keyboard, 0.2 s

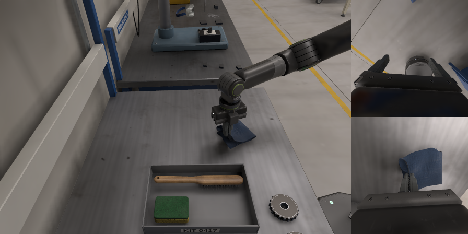R 160 617 632, 3 100 1, 97 -3 26, 3. L 595 598 -88, 0 100 0, -69 0 72, 110. Camera 1547, -3 65 76, 100 5 0

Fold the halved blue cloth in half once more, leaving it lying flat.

R> d5 r9 s1 q4 j1 z2
